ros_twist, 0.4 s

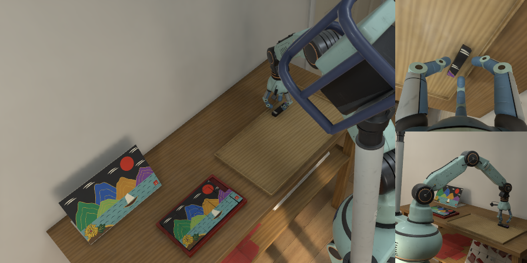R 524 -228 50, 0 0 -100, 100 -6 0, 47, tips 0 -31 147, 27 16 146, -27 16 147. Base. Camera -226 748 1221, 56 -40 -73, -69 -71 -13

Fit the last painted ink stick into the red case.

twist: {linear: {x: 0.004, y: -0.017, z: -0.013}, angular: {x: -0.01, y: 0.00, z: 0.05}}
gripper: {position: 0.047}
thumb: {thumb_x: 0.000, thumb_y: 0.000, thumb_z: 0.000}
index: {index_x: 0.000, index_y: 0.000, index_z: 0.000}
middle: {middle_x: 0.000, middle_y: 0.000, middle_z: 0.000}
cmd_vel: {linear: {x: 0.000, y: 0.000}, angular: {z: 0.000}}
